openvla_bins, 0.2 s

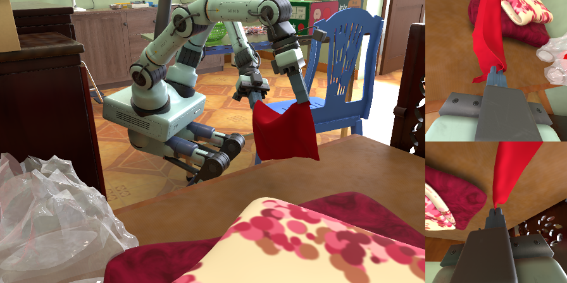R 229 -112 955, 34 93 15, 37 -28 89, 2. L 137 -95 1137, 11 81 -58, -95 -8 -29, 2. Camera 574, -3 -92 -39

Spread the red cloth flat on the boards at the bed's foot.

123 154 116 122 136 129 0 116 130 119 131 117 131 1
